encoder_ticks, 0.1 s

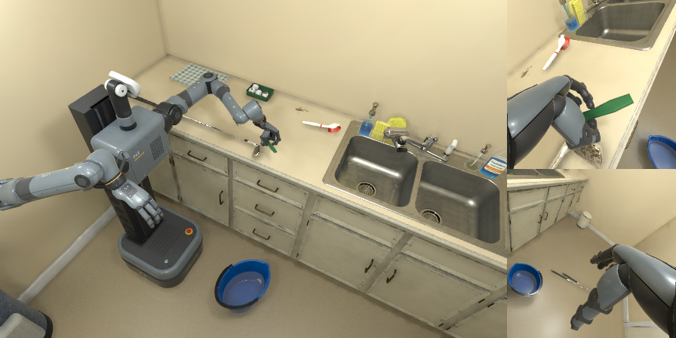R joints 91 132 -55 129 -66 77 -151, 365 -277 1168, 2 3 -100, 100 -4 2, 96, tips 17 -13 122, 29 106 123, 6 107 125, -18 107 121. L joints 11 93 -5 124 69 -81 102, 533 391 994, 12 -30 -95, -54 -82 19, 8, tips 17 -28 108, 25 -61 109, 6 -44 66, -13 -42 58. Torso joints 581. Camera 937 -664 2076, -28 61 -75, 89 46 5
3087,3551,1421,3519,1302,2918,333,96,17,-13,122,29,106,123,6,107,125,-18,107,121,2178,3110,1987,3459,2828,1121,3203,8,17,-28,108,25,-61,109,6,-44,66,-13,-42,58,581

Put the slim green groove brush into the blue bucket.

3086,3550,1421,3518,1302,2918,333,96,17,-13,122,29,106,124,6,107,125,-18,107,121,2363,3010,1832,3411,2814,1106,3156,0,18,-30,107,25,-57,107,6,-44,66,-13,-42,58,581
